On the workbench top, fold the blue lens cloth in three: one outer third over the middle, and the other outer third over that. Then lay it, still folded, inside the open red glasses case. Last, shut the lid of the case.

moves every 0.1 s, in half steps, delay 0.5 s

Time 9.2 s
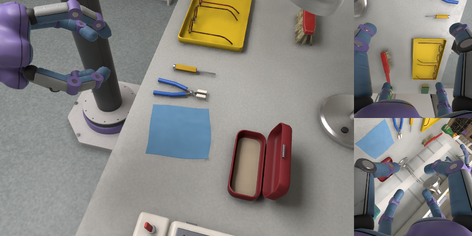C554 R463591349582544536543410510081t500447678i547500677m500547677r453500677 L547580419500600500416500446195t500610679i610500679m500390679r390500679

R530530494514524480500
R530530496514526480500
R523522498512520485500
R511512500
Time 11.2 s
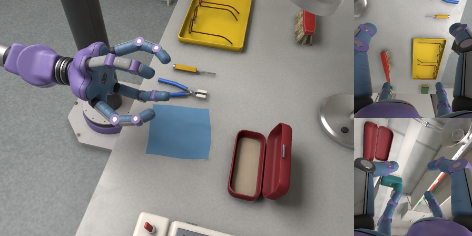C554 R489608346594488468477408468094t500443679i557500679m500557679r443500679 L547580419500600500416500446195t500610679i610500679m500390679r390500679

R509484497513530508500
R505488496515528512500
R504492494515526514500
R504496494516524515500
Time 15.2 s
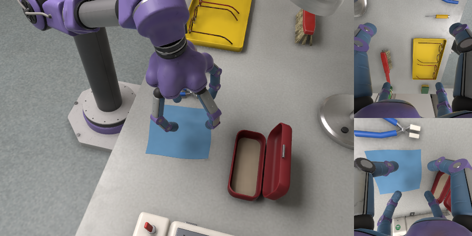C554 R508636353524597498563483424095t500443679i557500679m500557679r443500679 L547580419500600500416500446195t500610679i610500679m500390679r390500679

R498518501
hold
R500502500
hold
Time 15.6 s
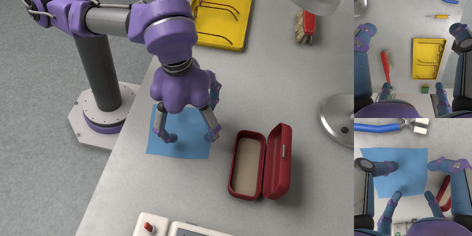C554 R508645350517598499565488425095t500443679i557500679m500557679r443500679 L547580419500600500416500446195t500610679i610500679m500390679r390500679

hold
hold
R500504500
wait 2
R492506496500502500500t500499501
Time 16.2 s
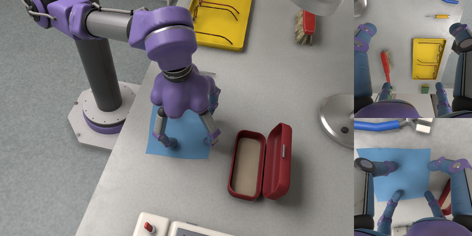C554 R508648350517599499564488425095t500443679i557500679m500557679r443500679 L547580419500600500416500446195t500610679i610500679m500390679r390500679

R475506490500506500500
R459508485500508500500
R451510481499510498500r498500501
R449512482500510500500
R448512480500510500500t500497501
R448514480500510500500t500496501
R446514481500510500500r496499501
R449514482500508500500t500495501r495498501
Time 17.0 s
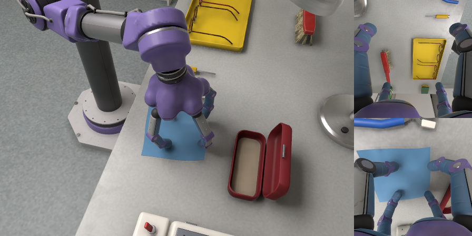C554 R504648348517599498562488422093t500444679i557500679m500557679r444500679 L547580419500600500416500446195t500610679i610500679m500390679r390500679

R454514485500508500500r494498501
R467514491t500495501
R481514494t500495501r493498501
R491514499497500499500t500495501r492498501
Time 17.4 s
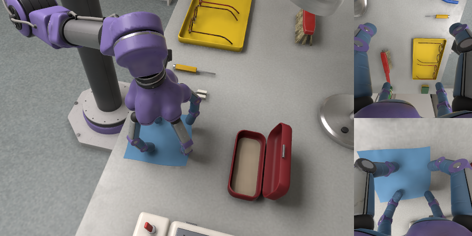C554 R494648345517599497555488418092t500445679i557500679m500557679r445501679 L547580419500600500416500446195t500610679i610500679m500390679r390500679

Rt500495501
Rr492498501
Rt500494501
Rr493498502
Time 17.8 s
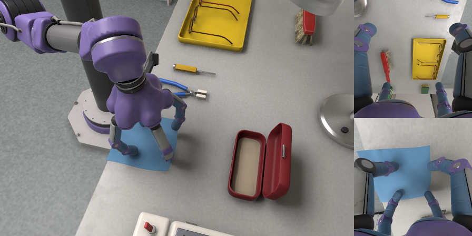C554 R486648342516599497551489414094t500444679i557500679m500557679r446501678 L547580419500600500416500446195t500610679i610500679m500390679r390500679

R491514499499504498500r493499502
R489514498499510498500t500492502i503500500m500503500r490499502
R491510499t500491502r489498502
R496504499r488498502
R498492501t500492501i501500500m500501500
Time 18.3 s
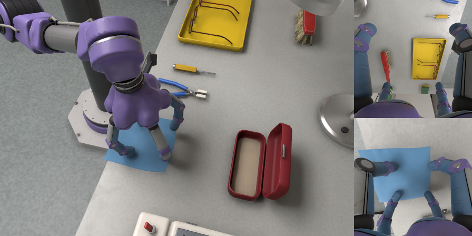C554 R485648342516599496550488414094t500443678i557500679m500557679r443500678 L547580419500600500416500446195t500610679i610500679m500390679r390500679

R492480501
R476480504499500496500t500500499i499500500m500499500r498500500
R459490510498498494500t500504499r505501499
R448500514497496492500t500506499i501500500m500501500
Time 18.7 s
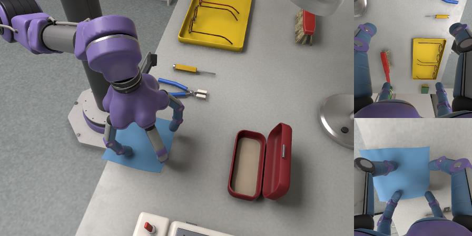C554 R484648341516599496547488412098t500442679i559500679m500559679r442500679 L547580419500600500416500446195t500610679i610500679m500390679r390500679

R444500516499496492500i501500500m500501500r506501499
R444502516499496492500t500501500i499500500m500499500r502501500
R445506513499496492500t500501500i500501500m500500501r503500500
R455512510497496486500i500501500m500500501
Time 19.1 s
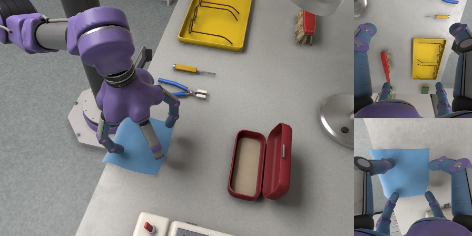C554 R480645342518598495547487412105t500435680i559500679m500559679r433499680 L547580419500600500416500446195t500610679i610500679m500390679r390500679

R465520508496498478500i501500500m500501500
R475526507496498472500m500500499
R482526504496498470500
R488526502493498469500
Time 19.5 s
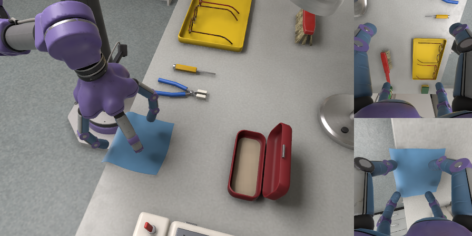C554 R469645345524597493548482414100t500439679i559500679m500559679r438500679 L547580419500600500416500446195t500610679i610500679m500390679r390500679

R494526500493500469500
R500520500495500474500
R508512497498500484500
R515506495499498492500
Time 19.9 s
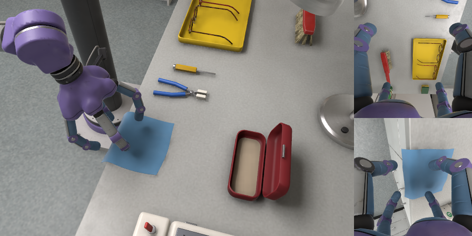C554 R463649347538592489546471416100t500440679i560500679m500560679r440500679 L547580419500600500416500446195t500610679i610500679m500390679r390500679

R519504493
R521502493499500498500
R521500494
R514500497
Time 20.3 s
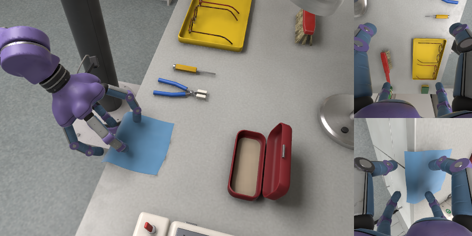C554 R463654348555583485539460417100t500440679i560500679m500560679r440500679 L547580419500600500416500446195t500610679i610500679m500390679r390500679

R506500500499500498500
hold
R500500500
hold
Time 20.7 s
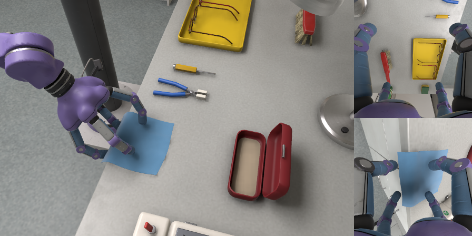C554 R467655346557581486539458418100t500440679i560500679m500560679r440500679 L547580419500600500416500446195t500610679i610500679m500390679r390500679

R502498499501500502500
R506494500503500508500
R513490500504500516500
R514488497506500521500
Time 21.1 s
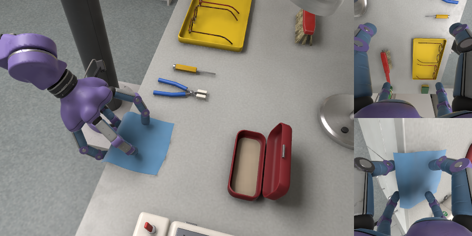C554 R468655346557581486538458418100t500440679i560500679m500560679r440500679 L547580419500600500416500446195t500610679i610500679m500390679r390500679

R511488496505502526500
R509486497507502531500
R512488498508500535500
R512494498509500537500
R510500499506500536500
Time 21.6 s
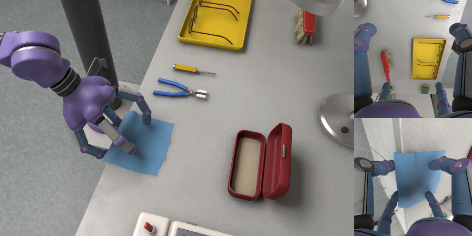C554 R469653346553584487541461417100t500440679i560500679m500560679r440500679 L547580419500600500416500446195t500610679i610500679m500390679r390500679

R508502499504500528500
R502504499502502518500
R492502501501502510500
R484502504i499500500
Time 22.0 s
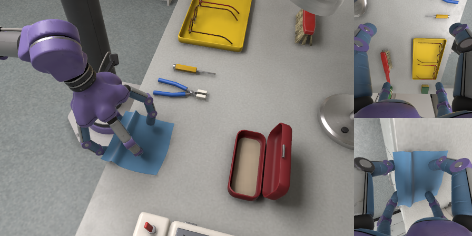C554 R471651345535593492547475415100t500440679i560500679m500560679r440500679 L547580419500600500416500446195t500610679i610500679m500390679r390500679

R480504505
R480504505
R480504505
R482502502i498498500
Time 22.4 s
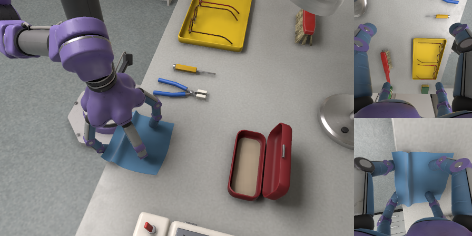C554 R471651345516599496551488415100t500440679i560500679m500560679r440500679 L547580419500600500416500446195t500610679i610500679m500390679r390500679

R484502502499500498500
R486500503498500494500
R490496501497500486500
R496490501494498479500
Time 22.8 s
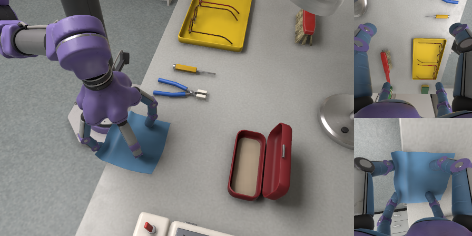C554 R468651346515599496550489414101t500440679i561501679m500560679r440500679 L547580419500600500416500446195t500610679i610500679m500390679r390500679

R500482500495498480500i500501500
R504478499497500486500
R509474497499500490500
R514476497499500492500
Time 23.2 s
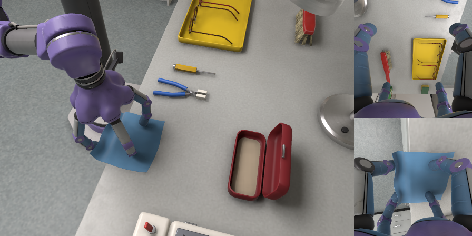C554 R465651347517598495550488414100t500440679i560500679m500560679r440500679 L547580419500600500416500446195t500610679i610500679m500390679r390500679

R520476495
R525480493
R528484494499500498500
R528488494
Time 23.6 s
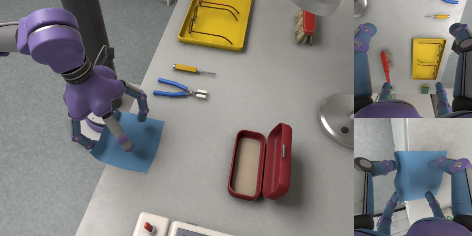C554 R465648347529595492548478415100t500440679i559500679m500560679r440500679 L547580419500600500416500446195t500610679i610500679m500390679r390500679

R529490492
R531494493
R531500493
R533502492
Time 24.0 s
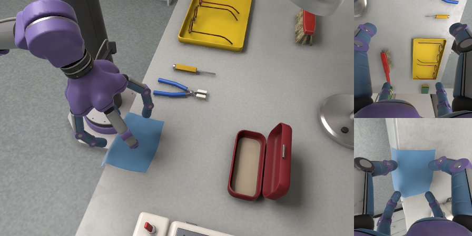C554 R469643346532594492547476415100t500440679i559500679m500560679r440500679 L547580419500600500416500446195t500610679i610500679m500390679r390500679

R535506492501500502500
R535508492
R533508492499500503500
R528506494499500503500
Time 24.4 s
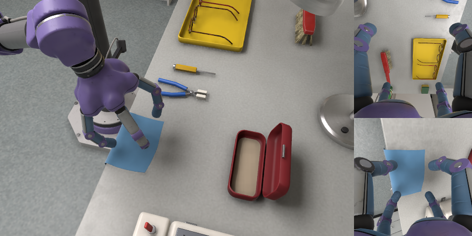C554 R475641344533594492547476415100t500440679i559500679m500560679r440500679 L547580419500600500416500446195t500610679i610500679m500390679r390500679

R516504498
hold
hold
hold
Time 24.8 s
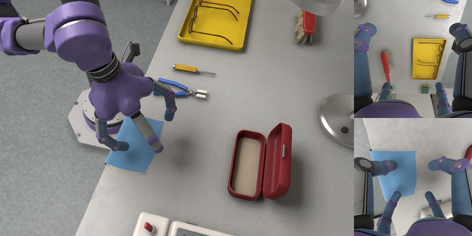C554 R483642342532594493548477415100t500440679i559500679m500560679r440500679 L547580419500600500416500446195t500610679i610500679m500390679r390500679

hold
hold
hold
R494508500502500512500
